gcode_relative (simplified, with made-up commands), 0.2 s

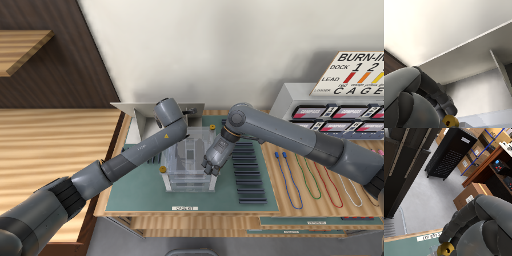R 403 -96 229, -1 0 -100, -69 72 0, 17, tips 16 28 124, 25 60 124, 6 63 125, -13 57 121. L 605 96 231, 0 0 -100, -91 -42 0, 16, tips 17 -29 123, 25 -60 125, 6 -63 124, -13 -57 121. Base. Head -1 52. Camera 126 -2 816, 62 -1 -78, -1 -100 0

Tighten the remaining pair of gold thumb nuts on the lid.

T1 G91 G1 X0.4 Y0.1 Z-0.1 A-0.2 B0.0 C-22.3 S1.9
T1 M100 (thumb) 0.6 2.5 -1.1
T1 M100 (index) 0.0 -1.1 -0.6
T1 M100 (middle) 0.0 -0.8 -0.9
T2 G91 G1 X-0.7 Y-1.1 Z-0.1 A0.2 B0.2 C-21.8 S0.7
